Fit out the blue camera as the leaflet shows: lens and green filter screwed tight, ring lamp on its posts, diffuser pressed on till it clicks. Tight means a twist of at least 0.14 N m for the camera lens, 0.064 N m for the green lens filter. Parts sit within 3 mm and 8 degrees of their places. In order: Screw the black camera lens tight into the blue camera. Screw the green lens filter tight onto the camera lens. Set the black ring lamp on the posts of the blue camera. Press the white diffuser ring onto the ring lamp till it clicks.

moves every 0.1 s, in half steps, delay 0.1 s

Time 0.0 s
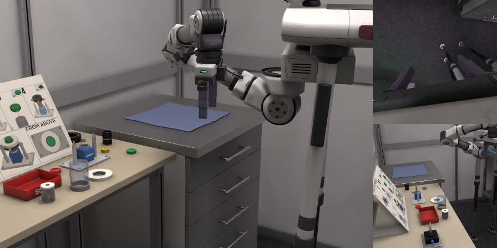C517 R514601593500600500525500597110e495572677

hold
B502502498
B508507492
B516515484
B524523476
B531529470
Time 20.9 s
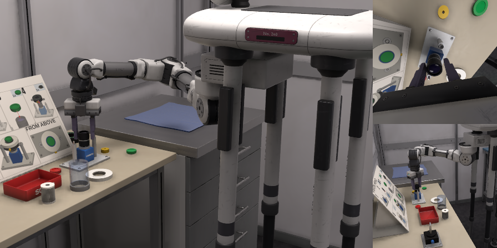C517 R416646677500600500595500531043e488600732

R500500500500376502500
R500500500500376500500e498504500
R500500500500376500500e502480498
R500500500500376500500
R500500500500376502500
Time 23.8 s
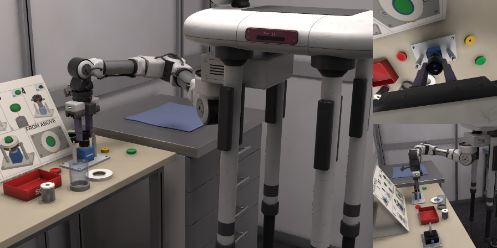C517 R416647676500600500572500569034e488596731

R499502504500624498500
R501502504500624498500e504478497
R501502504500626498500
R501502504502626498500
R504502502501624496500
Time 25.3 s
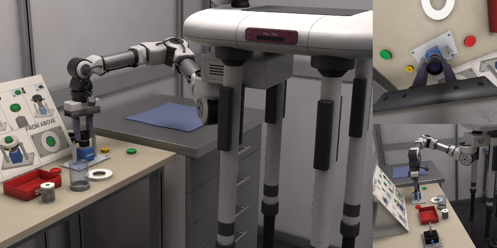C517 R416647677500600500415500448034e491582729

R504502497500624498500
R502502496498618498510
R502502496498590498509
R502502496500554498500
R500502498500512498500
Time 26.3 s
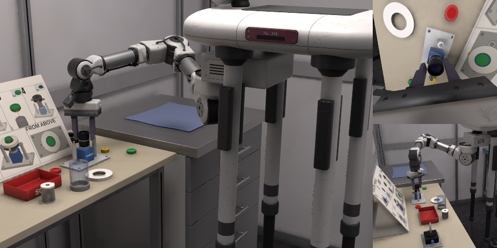C517 R416647677500600500402500479043e490583729

R500500500500376502500
R500500502500376500500
R500500500500376500500
R500500500500376502500
R500500500500376502500
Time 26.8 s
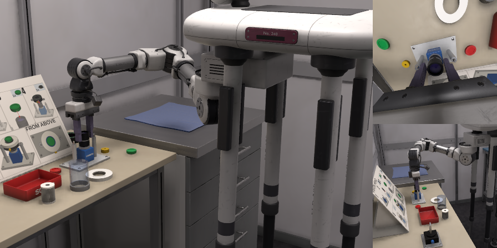C517 R416647677500600500477500403043e489591731

R500500500500376500500
R500500500500376500500
R500500500500376502500
R500500500500376502500
R500500500500376500500
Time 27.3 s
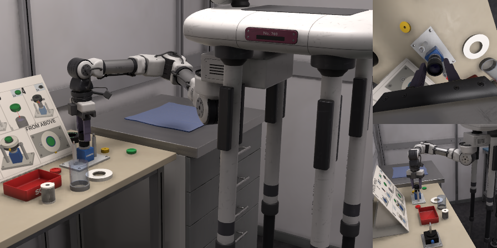C517 R416647677500600500577500437043e488598732

R500500500500376500500
R500500500500376502500e496528501
R500500500500376502500
R500502500500376500500e504488501
R500500500500376500500
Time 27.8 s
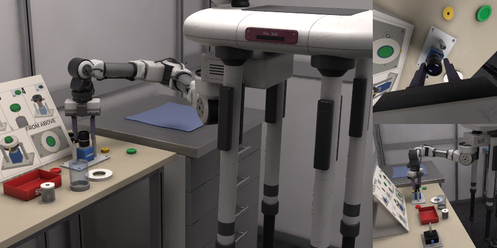C517 R416647677500600500595500531043e487601732

R500498500500376500500
R500500500500376500500
R500502500500376502500e502496500
R500500500500376502500e506482501
R500500500500382502487
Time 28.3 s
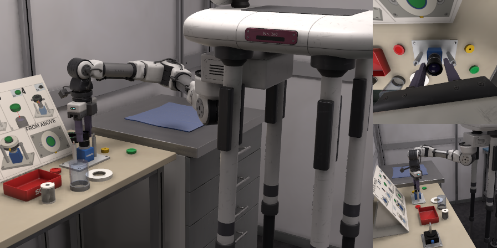C517 R416647677500600500502500600043e488600732

R500500500500410500500
R500502500500444500500
R500500500500474500500
hold
hold
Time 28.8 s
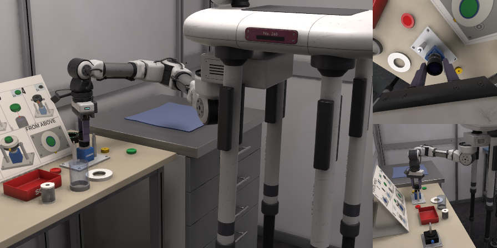C517 R416647677500600500457500590035e487602732

hold
hold
R500498500500516500500
R500498500500536500500
R500498500500572500500
R500500500500604498500
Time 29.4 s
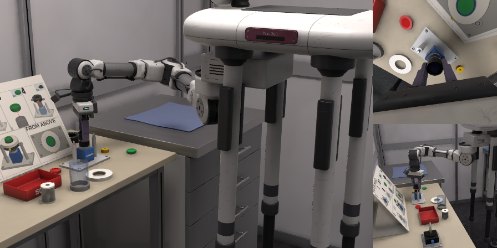C517 R416647677500600500473500596035e488601732

R500500500500620498500
R500500502500624498500
R500500502500624498500
R500500502500624498500
R500500502500624498500
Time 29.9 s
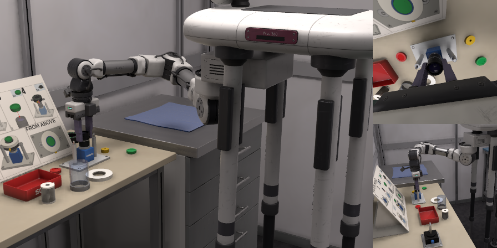C517 R416647676500600500572500569035e489594731

R500500502500624498500
R502500502502626498500
R502500502502626498500
R502500502500624498500
R504500502500624498500
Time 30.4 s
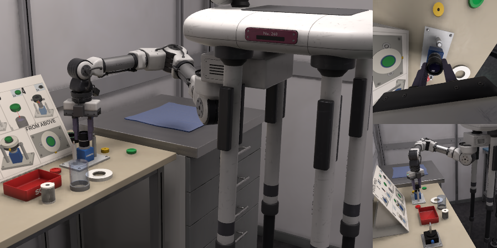C517 R416647676499600500594500465035e490586730

R504500502501624496500
R504500502501624496500e503482494
R504500501500624498500e500506502
R504500501498624498500
R506500501498624498500e502502502
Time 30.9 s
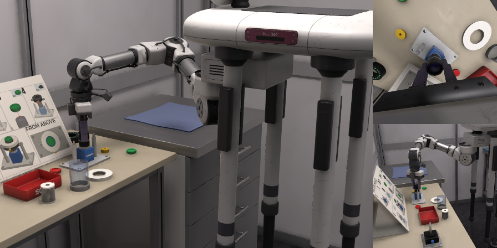C517 R415647677499600500510501400035e490582728

R506500499498624498500e502504502
R504500499498624498500e502496498
R504500499498624498500e500502500
R504500499498624498500e500500500
R504500499498624498500e500504502
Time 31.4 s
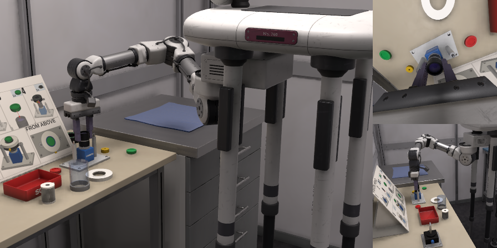C517 R416647677500600500409500458035e491582729

R504500497500624498500e500504502
R502500496500618498510
R502500496500590498509
R502500496500554498500
R502500498498510498500
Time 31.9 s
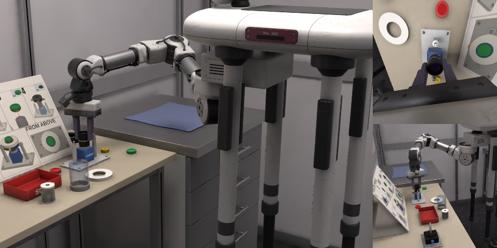C517 R416647677499600501408499540035e491579728

R502500498498472498500
R502500498500430500500
R502500498500396500500e493536509
R500500500500382500500
R498500500500378500500
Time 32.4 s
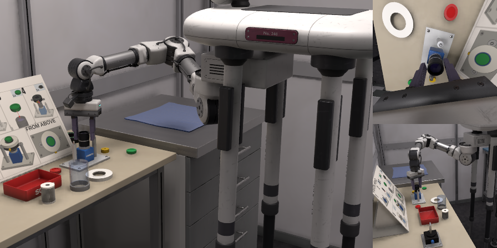C517 R416647677500600500400500490044e490585729

R500500500500378500500
R500500500500380500500
R500500500500380502500
R500500500500378502500
R500500500500378500500
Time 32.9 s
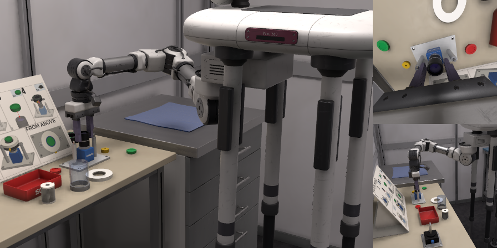C517 R416647677500600500473500404044e489592731

R500500502500380500500
R500500500500380502500
R502500500500378502500
R500500500500378500500
R500500500500380500500
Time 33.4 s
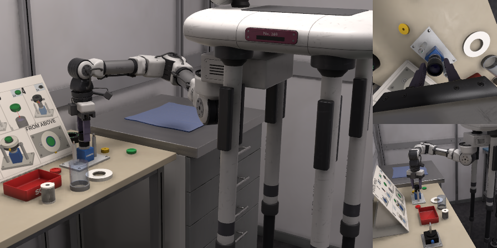C517 R416647677500600500573500432044e488598732

R500500500500380500500
R500500500500378502500
R500500500500378502500e500502500
R500502500500384500487e502492500
R500500500500412500500
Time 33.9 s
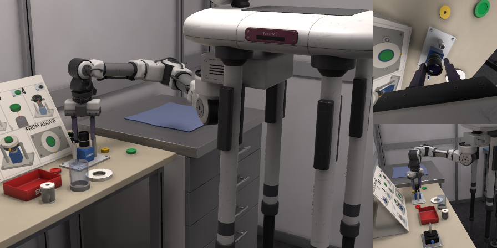C517 R416647677500600500597500523044e488600732

R500500500500446500500
R500500500500474500500
hold
hold
R502500500500502500496
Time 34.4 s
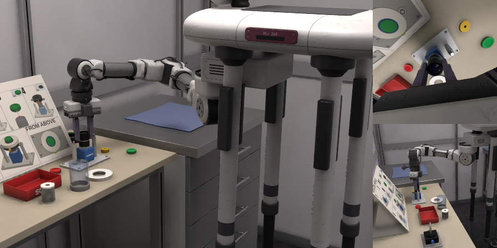C517 R416647677500600500583500555034e487601732

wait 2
R502500502500516500504
R502500500500536500500
R502500500500568498500
R502500500500596498500
R502500500500612498500
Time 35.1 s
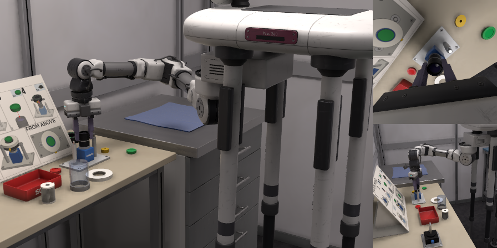C517 R416647677500600500597500524034e488599732

R502500500500614498500
R502500500500614498500
R502500500500614498500
R502500500498612498500
R502500500498612498500
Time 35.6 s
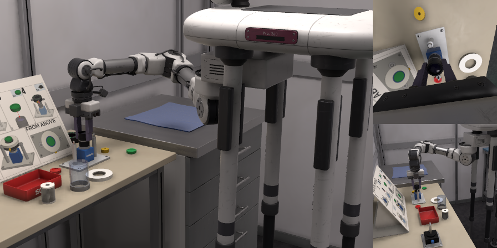C517 R416647677499600500572501430034e489592731

R502502500498612498500e504480497
R502502500499614496500
R502502500499612496500
R502502500498606498500
R502502500500580498500
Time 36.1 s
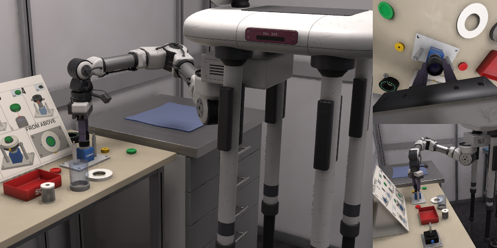C517 R416647677500600500479500402034e490585729

R502502500500550498500
R502502500498532498500
R502502500498528498500
R502502500500528498500e500500500
R502502500500528500500
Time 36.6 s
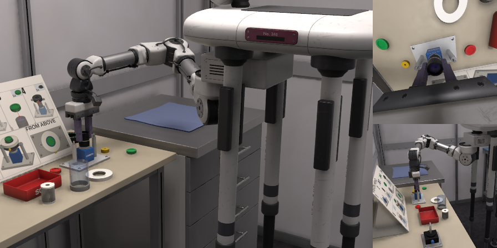C517 R416647677500600500441500419034e491582729

R502502500500528500500
R502502500500530498500
R502502500500530498500
R502502500500528498500
R502502500500522500500e500500500
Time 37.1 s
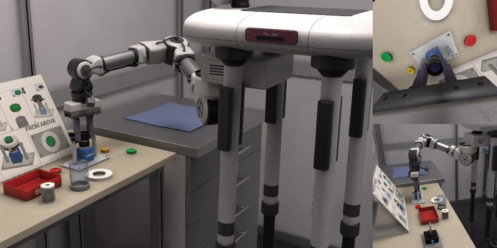C517 R416647677500600500423500437034e491580728

R502502500500514500500
R502502500500510500500e498512504
R502502500500510500500e497518506
R502500500500510498500e497518506
R502500500500510498500
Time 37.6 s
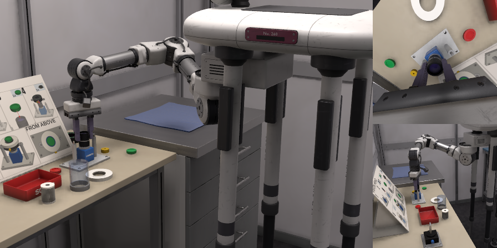C517 R416647677500600500416500446034e490583729

R502502500500510500500
R502502500500512500500
R502502500500512500500
R500500500500498500500
hold
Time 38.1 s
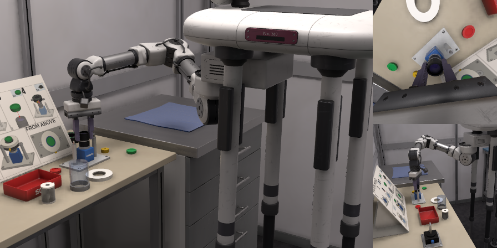C517 R416647677500600500412500453034e490583729

hold
hold
hold
R500500500500498500523
hold
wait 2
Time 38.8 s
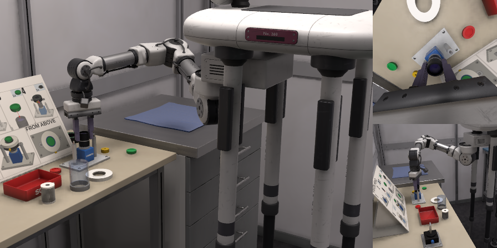C517 R416647677500600500413500451044e490583729

hold
hold
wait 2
R500488500
R502472502
R505456505
